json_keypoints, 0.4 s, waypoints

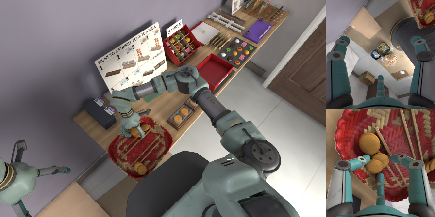R 467 -68 27, -25 -5 -97, -62 77 13, 56, tips 0 -36 146, 32 18 147, -31 18 147. L 379 304 294, 0 0 -100, 0 -100 0, 142, tips 0 82 147, 71 -41 147, -71 -41 147. Base. Camera 109 100 873, 38 -37 -85, -63 -77 5
{"right": {"points": [497.3, -62.4, 142.7, 490.4, -97.1, 21.9, 443.1, -38.7, 31.6], "thumb": [0.0, -35.8, 146.4], "index": [31.5, 17.7, 146.9], "middle": [-30.9, 17.8, 146.8]}, "left": {"points": [378.7, 303.7, 413.6, 378.5, 222.7, 293.6, 378.5, 384.8, 293.6], "thumb": [0.0, 82.0, 146.6], "index": [71.1, -41.0, 146.5], "middle": [-71.1, -41.0, 146.5]}, "base": [0.0, 0.0, 0.000]}

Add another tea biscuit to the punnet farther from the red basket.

{"right": {"points": [507.9, -60.3, 138.0, 491.9, -96.2, 18.6, 445.6, -38.6, 31.0], "thumb": [0.0, -35.6, 146.4], "index": [31.5, 17.5, 147.0], "middle": [-30.8, 17.8, 146.8]}, "left": {"points": [378.5, 303.7, 413.5, 378.4, 222.8, 293.5, 378.5, 384.9, 293.6]}, "base": [0.0, -0.1, 0.000]}
